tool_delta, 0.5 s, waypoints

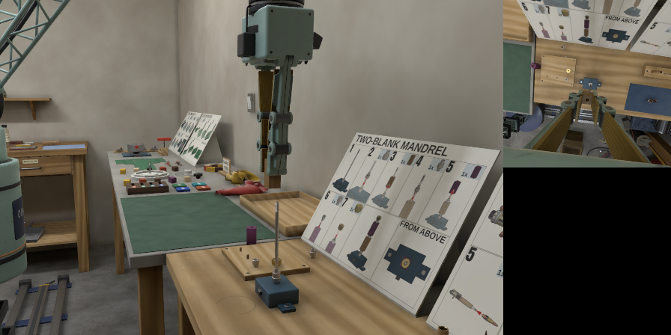R 37 101 740, -1 100 1, 33 1 -94, 21. Camera 346, 0 15 99, 100 0 0

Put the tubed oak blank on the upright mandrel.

R503513517499501500491
